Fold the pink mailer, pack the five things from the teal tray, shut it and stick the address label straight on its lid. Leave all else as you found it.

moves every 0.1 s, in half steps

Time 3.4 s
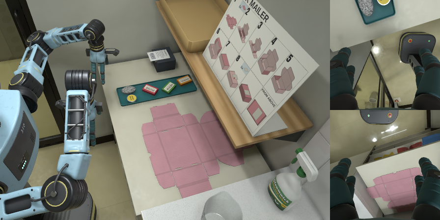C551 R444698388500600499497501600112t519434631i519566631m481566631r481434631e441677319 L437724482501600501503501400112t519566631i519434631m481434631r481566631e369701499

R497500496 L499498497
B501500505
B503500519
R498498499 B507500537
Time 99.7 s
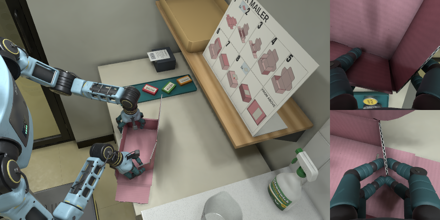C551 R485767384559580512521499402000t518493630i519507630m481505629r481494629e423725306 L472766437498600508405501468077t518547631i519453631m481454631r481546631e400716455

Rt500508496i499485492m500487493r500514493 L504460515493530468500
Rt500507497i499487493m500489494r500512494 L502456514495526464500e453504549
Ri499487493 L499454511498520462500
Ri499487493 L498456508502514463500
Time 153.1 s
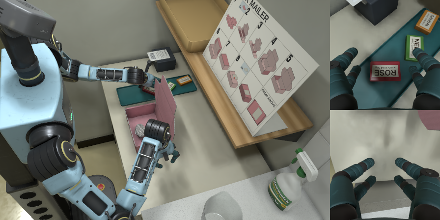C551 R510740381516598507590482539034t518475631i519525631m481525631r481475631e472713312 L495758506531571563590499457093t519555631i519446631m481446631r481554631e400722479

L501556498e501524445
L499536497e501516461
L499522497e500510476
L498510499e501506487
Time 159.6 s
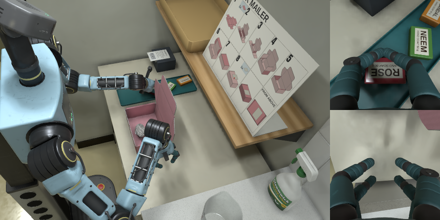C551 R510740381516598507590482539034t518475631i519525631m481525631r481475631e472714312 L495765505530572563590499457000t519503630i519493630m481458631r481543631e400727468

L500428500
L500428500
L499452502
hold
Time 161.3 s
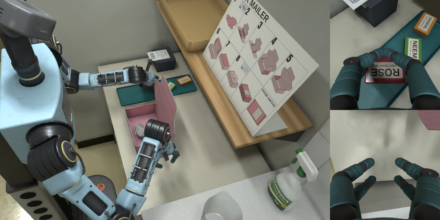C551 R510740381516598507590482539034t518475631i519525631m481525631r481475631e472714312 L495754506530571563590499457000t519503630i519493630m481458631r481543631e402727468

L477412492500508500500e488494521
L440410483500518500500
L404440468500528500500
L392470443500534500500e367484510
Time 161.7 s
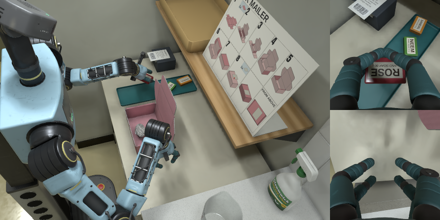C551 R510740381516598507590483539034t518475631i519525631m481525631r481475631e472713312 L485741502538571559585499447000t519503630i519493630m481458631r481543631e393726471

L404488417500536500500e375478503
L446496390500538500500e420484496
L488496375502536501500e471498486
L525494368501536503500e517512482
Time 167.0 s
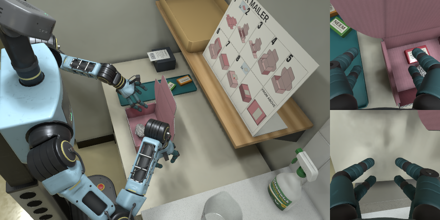C551 R510740381516598507590482539034t518475631i519525631m481525631r481475631e472713312 L484746466567574503506499400091t519553631i519447631m481447631r481553631e377712489

L447508636500536504500e446318618
L469508636501538503500e490308606
L509508630501536503500e539350582
L549504625503534504500e560438546
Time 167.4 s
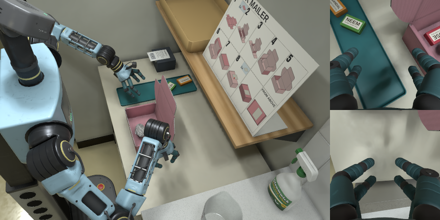C551 R510740381516598507590482539034t518475631i519525631m481525631r481475631e472713312 L480749488564576488483499401091t519553631i519447631m481447631r481553631e372682508

L588502608503532504500e573546505
L615502579501534503500
L633504541499538502500
L644504519501538503500
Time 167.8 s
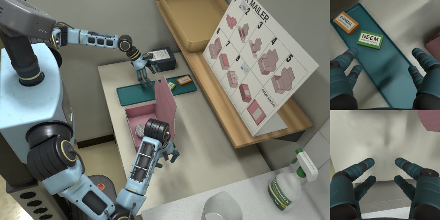C551 R510740382516598507590482540034t518475631i519525631m481525631r481475631e472714312 L499750503560577477465499406091t519553631i519447631m481447631r481553631e387693507

L650504511503538504500
L642502507503536504500
L602500499503526504500
hold
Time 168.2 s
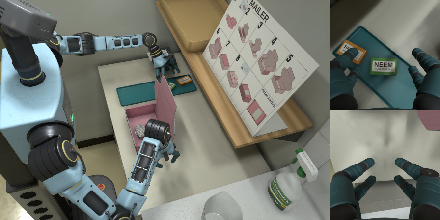C551 R510740381516598507590483539034t518475631i519525631m481525631r481475631e472714312 L520751505553578466448498415091t519553631i519447631m481447631r481553631e416700500

hold
hold
hold
hold
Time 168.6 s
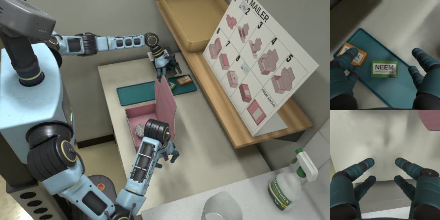C551 R510740381516598507590482539034t518475631i519525631m481525631r481475631e472714312 L521751504552578467447499415091t519553631i519447631m481447631r481553631e419700499

hold
hold
L500498496
hold
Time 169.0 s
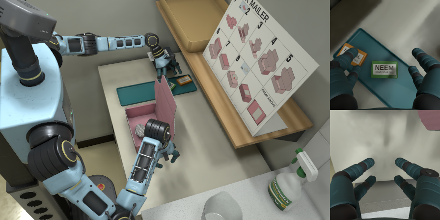C551 R510740381516598507590482539034t518475631i519525631m481525631r481475631e472714312 L521751504552578467447499415091t519553631i519447631m481447631r481553631e419700499

hold
hold
L497540496
L495578496500502500500
L495588496
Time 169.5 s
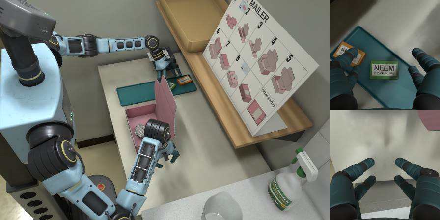C551 R510740381516598507590482539034t518475631i519525631m481525631r481475631e472714312 L521757504552578466447499415091t519553631i519447631m481447631r481553631e421702497

L497568496
L499544497
L497528496
L496514498
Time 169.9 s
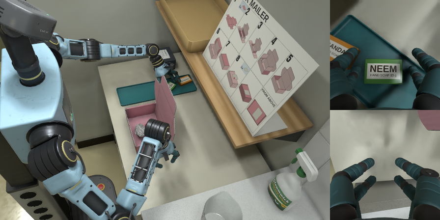C551 R510740381516598507590482539034t518475631i519525631m481525631r481475631e472714312 L521766503552578466446499416091t519553631i519447631m481447631r481553631e424704494

hold
hold
Lt500494500i500505500m500504500r500496500
hold
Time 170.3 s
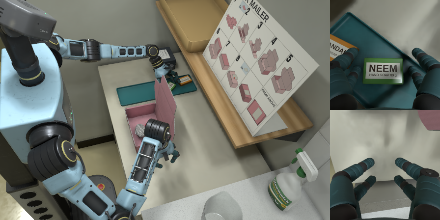C551 R510740381516598507590482539034t518475631i519525631m481525631r481475631e472714312 L521767503552578466447499415089t519553631i519447631m481447631r481553631e424704493

L499498497i500505500m500504500r500496500
Lt500495500i500505500m500504500r500495500
Lt500494500i500505500m500504500
Li500505500m500504500r500495500
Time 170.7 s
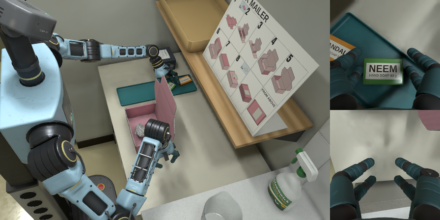C551 R510740381516598507590482539034t518475631i519525631m481525631r481475631e472714312 L521767503552579466447499415074t519544631i519454631m481452631r481547631e424704493

Lt500495500i500505500m500504500r500495500
Lt500495500i500505500m500505500r500495500
Lt500495500i500505500r500495500
Lt500495500i500505500m500499500r500495500
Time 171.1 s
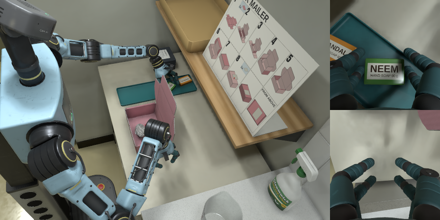C551 R510740381516598507590482539034t518475631i519525631m481525631r481475631e472714312 L521767503552578466447499415063t519538631i519459631m481455631r481544631e424704493

Lt500495500i500505500m500499500r500501500
Lt500495500i500505500r500501500
Lt500495500i500505500r500501500
Lt500495500i500505500
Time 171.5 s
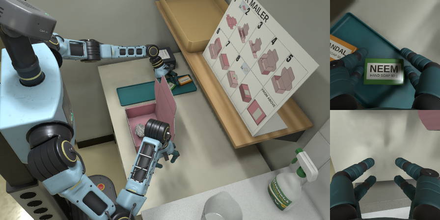C551 R510740381516598507590482539034t518475631i519525631m481525631r481475631e472714312 L521767503552578466447499415052t519533631i519464631m481453631r481544631e424704493

Lt500495500i500505500
Lt500495500i500505500
Lt500495500i500505500
Lt500495500i500505500
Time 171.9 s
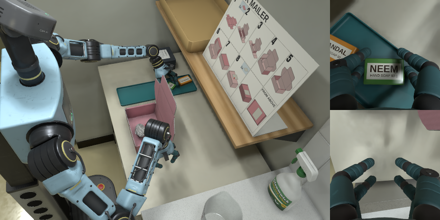C551 R510740381516598507590482539034t518475631i519525631m481525631r481475631e472714312 L521767503552578466447499415041t519527631i519470631m481453631r481544631e424704493

Lt500495500i500505500
Lt500495500i500505500
Lt500495500i500505500
Lt500495500i500505500
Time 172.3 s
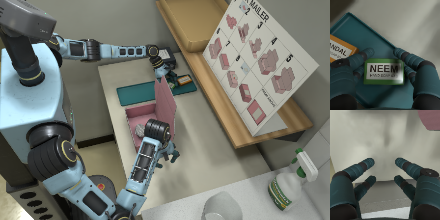C551 R510740381516598507590482539034t518475631i519525631m481525631r481475631e472714312 L521767503552578466447499415030t519521631i519475631m481453631r481544631e424704493

Lt500495500i500505500
Lt500495500i500505500
Lt500495500i500505500
Lt500495500i500505500
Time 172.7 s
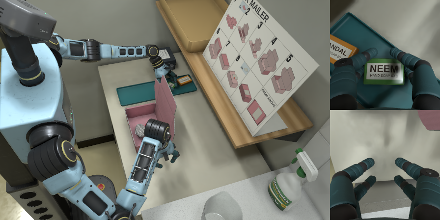C551 R510740381516598507590482539034t518475631i519525631m481525631r481475631e472714312 L521767503552578466447499415018t519515631i519480631m481453631r481544631e424704493

Lt500495500i500505500
Lt500495500i500505500
Lt500495500i500505500
Lt500495500i500505500
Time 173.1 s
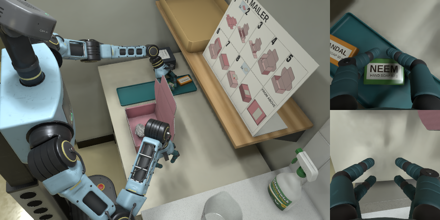C551 R510740381516598507590482539034t518475631i519525631m481525631r481475631e472714312 L521767503552578466447499415007t519509631i519486631m481453631r481544631e424704493

Lt500495500i500505500
Lt500496500i500505500
Li500505500
Li500505500
Li500505500
Lt500497499i500504498m500505500r500495500
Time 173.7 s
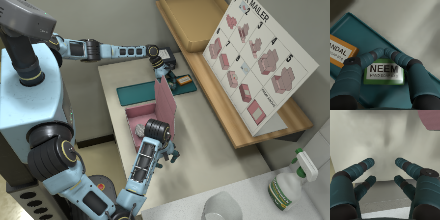C551 R510740381516598507590482539034t518475631i519525631m481525631r481475631e472714312 L521767503552578466447499415000t519505631i519492632m481454631r481543631e424704493

Lt500492496i500511494m500513500r500487499
Lt500487493i500518490m500522499r500478498
Lt500485492i500522488m500526498r500474497
Li500521488m500526497
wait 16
L498494499
L498480499
L498464499
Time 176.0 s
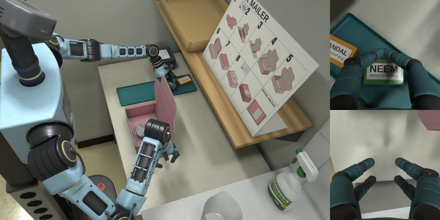C551 R510740381516598507590482539034t518475631i519525631m481525631r481475631e472714312 L521767503552579466447499415000t519503630i519493631m481456631r481541631e423704494

L499438497
L499422497
L499436497
hold
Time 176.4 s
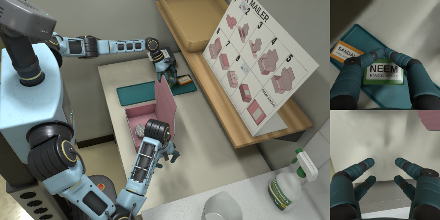C551 R510740381516598507590482539034t518475631i519525631m481525631r481475631e472714312 L521756503552579467447499415000t519503630i519493631m481456631r481541631e420702497

hold
hold
hold
hold
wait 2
